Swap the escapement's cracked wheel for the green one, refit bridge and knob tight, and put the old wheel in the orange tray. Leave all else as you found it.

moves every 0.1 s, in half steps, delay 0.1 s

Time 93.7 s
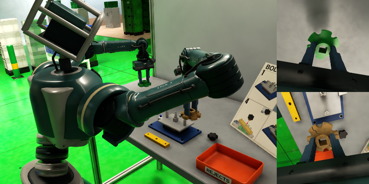C522 R545606455500600500576500565033e545544381 L502614571500600500407500464033e427561564

R534504432 L507484457500526500500
R535506429 L511482447500528500500
R533508430 L514482441500528500500
R532510433 L513484436500530500500
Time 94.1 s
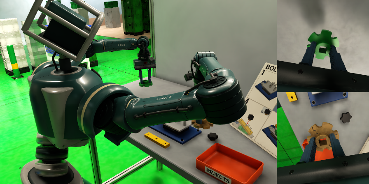C522 R553607440500600500576500565033e542552367 L504610560500600500401500484033e428559563

R532512436 L512486435498532501500e519484490
R531512439e483556456 L514486433498532501500
R528512445 L515490432500530500500
R525514450 L515494432500530500500
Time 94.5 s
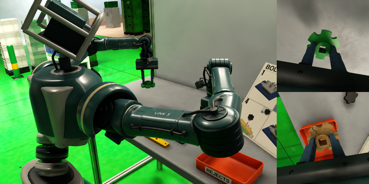C522 R560609426500600500576500565033e538564356 L507607546500600500400500508033e433556561

R521516460 L513494436500530500500
R519520463 L511496437500528500500
R517526467 L511498440500526500500
R513530472 L512500442498526501500
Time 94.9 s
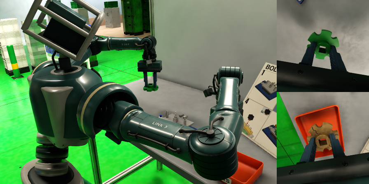C522 R564614417500600500576500565033e534573350 L510606532500600501404500529033e439555557

R508532480 L515502442497528499500
R506532487 L518504440499528498500
R503534493 L516502441500528500500
R502534499 L514500441500528500500
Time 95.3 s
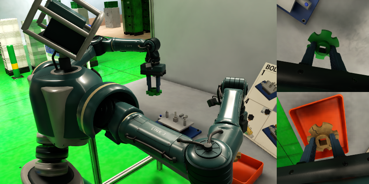C522 R566621413500600499576500565033e532578347 L513607519500600500413500549033e445555554

R502534499 L514502441500526500500e530492473
R500534500 L513502443500526500500
R500532500 L513502448500524500500
R500526500 L512502453499522498500
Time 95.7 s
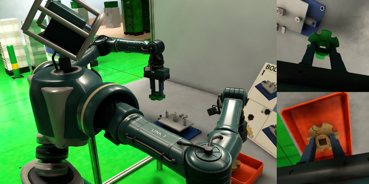C522 R567628412500600499576501565033e531580347 L516607507500600500423500564033e453554548

R500520500 L510502460499518498500
R500516500 L508500466500514500500
R500512500 L507500474500510500500
R500510500 L503502483500506500500
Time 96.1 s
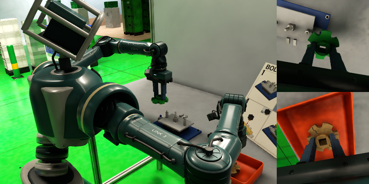C522 R567633412500600499576500565033e531581347 L519607497500600500434500575033e458554543

L501500494500504500500
hold
L500500500
hold
L502500499
R499504498 L507500493
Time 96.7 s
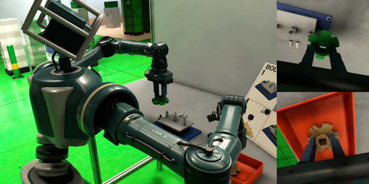C522 R567634412500600500576500565033e531581347 L519608496500600500436500576033e459554542

R499504498500500500515 L513500484
R499504498500500500514 L522500471
L528500462
R500498500 L533502459
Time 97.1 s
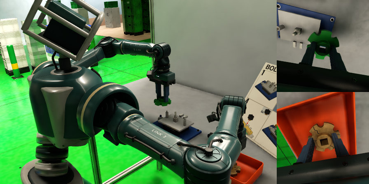C522 R566634412500600500576500565047e531581346 L522608493500600500435500576033e462555538

R498492501 L535504458
R499482503 L530504461
R498474504 L522502468499498498500
R496468505 L518502476
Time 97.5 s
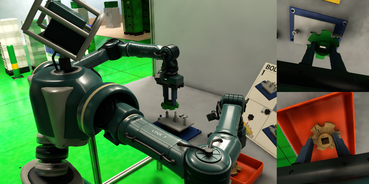C522 R566632413500600500576500565047e531581346 L529608484500600500435500576033e469556529

R494462506 L514502481
R495460503 L512502485
R497462502 L509504489
R497466502 L507504493
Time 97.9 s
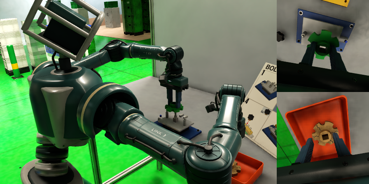C522 R565624413500600500576500565047e532579347 L532609479500600500435500576033e472556524

R497472502 L504504495
R498480504 L503506498
R499486503 L502508499
L500510500
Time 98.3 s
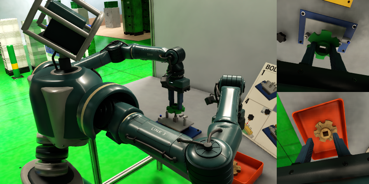C522 R565618414500600500576500565047e532577348 L533610478500600500435500576033e473557523

L498512501
L500514500
L500516500
L500516500
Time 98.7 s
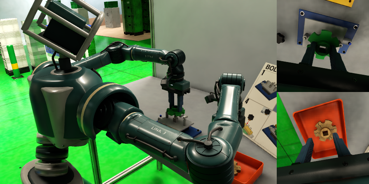C522 R565617414500600500576500565047e533577348 L533613478500600500435500576033e473558523

L500514500
L500510500
L500506500
hold
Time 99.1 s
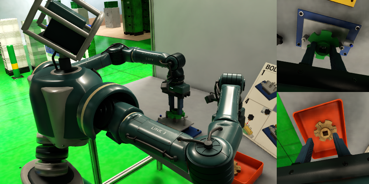C522 R565617414500600500576500565047e533577348 L533616478500600500435500576033e473560524

hold
hold
L498500501
L498502501
L498506501
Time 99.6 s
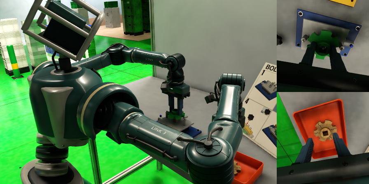C522 R565617414500600500576500565047e533577348 L533616478500600500435500576033e473560524

L500508500
L500508500
L500508500
hold
